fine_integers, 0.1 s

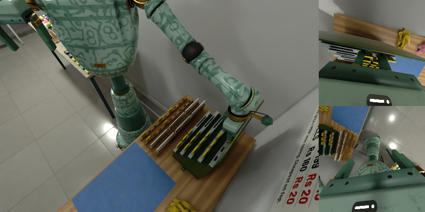R 342 -65 714, 0 0 -100, 0 -100 0, 110. L 472 610 393, 16 18 -97, 74 -67 0, 35. Base. Camera 728 337 959, -57 -4 -82, -3 100 -3
34192,-6451,71442,-31414,-7,19,11000,47232,60951,39346,-27648,-12254,-3427,3470,0,0,0

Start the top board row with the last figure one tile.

34189,-6451,71444,-31413,-8,13,11000,47182,60991,39193,-27643,-12248,-3420,2484,14,-1,-3
